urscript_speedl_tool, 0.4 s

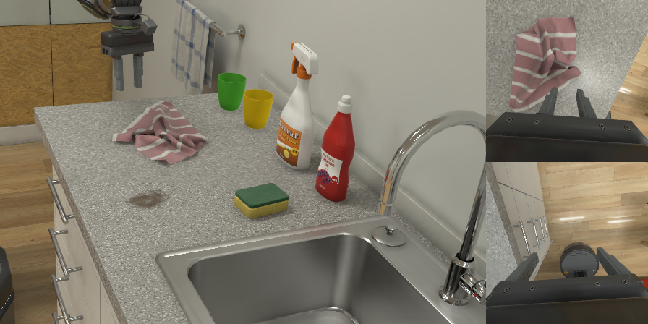R -510 592 1258, 0 100 0, -91 0 -41, 110. L -206 603 1512, 7 99 -10, -80 0 -60, 35. Camera 1643, 4 46 89, 100 -9 0

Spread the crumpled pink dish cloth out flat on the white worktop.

speedl(in_tool([0.002, 0.001, 0.001, 0.00, 0.00, 0.00]), a=5) # right
rq_move(0) # right
speedl(in_tool([0.026, 0.071, 0.189, -0.02, -0.24, 0.46]), a=5) # left
rq_move(173) # left
